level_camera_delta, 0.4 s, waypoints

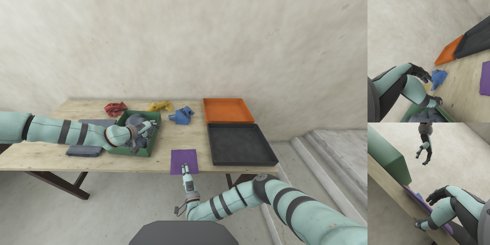R 5 625 275, -14 59 80, -10 -81 58, 49, tips 13 9 104, 18 70 105, 4 70 105. L -151 465 404, 25 90 35, -52 43 -74, 48, tips 13 -9 104, 17 -70 105, 4 -70 105. Base. Head 0 40. Camera 1428, 0 70 71, 100 0 0

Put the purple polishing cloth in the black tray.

R501497499500499500479t500512500i500488500m500488500 L500500500500500500499t500500500i500500500 B500500500
